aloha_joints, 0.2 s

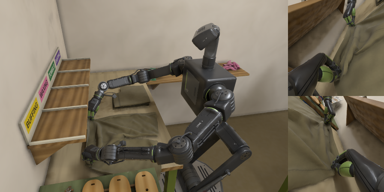R joints 62 30 -57 51 99 -48 -64, 675 -192 28, 27 12 -95, 48 84 24, 0, tips 18 62 115, 24 48 123, 5 44 120, -10 42 57, -22 41 52. L joints 71 34 -85 59 116 -27 -53, 676 160 28, 30 -16 -94, -59 75 -31, 0, tips 14 -42 124, 24 -48 125, 6 -49 125, -10 -43 56, -22 -42 51. Torso joints 384. Base. Camera 563 908 844, -18 -84 -52, -98 21 1
[1.241, 0.598, -1.492, 1.025, 2.027, -0.473, -0.933, 0.00, 0.014, -0.042, 0.124, 0.024, -0.048, 0.125, 0.006, -0.049, 0.125, -0.010, -0.043, 0.056, -0.022, -0.042, 0.051, 1.074, 0.531, -0.997, 0.888, 1.724, -0.838, -1.120, 0.00, 0.018, 0.062, 0.115, 0.024, 0.048, 0.123, 0.005, 0.044, 0.120, -0.010, 0.042, 0.057, -0.022, 0.041, 0.052, 0.384, 0.000, 0.000, 0.000]

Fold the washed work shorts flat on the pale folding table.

[1.239, 0.600, -1.493, 1.026, 2.025, -0.469, -0.931, 0.00, 0.021, -0.081, 0.101, 0.016, -0.028, 0.115, 0.004, -0.030, 0.113, -0.010, -0.043, 0.056, -0.021, -0.041, 0.051, 1.074, 0.533, -0.997, 0.888, 1.723, -0.837, -1.119, 0.19, 0.016, 0.028, 0.124, 0.025, 0.068, 0.125, 0.006, 0.067, 0.125, -0.010, 0.041, 0.063, -0.021, 0.039, 0.057, 0.384, 0.000, 0.000, 0.000]
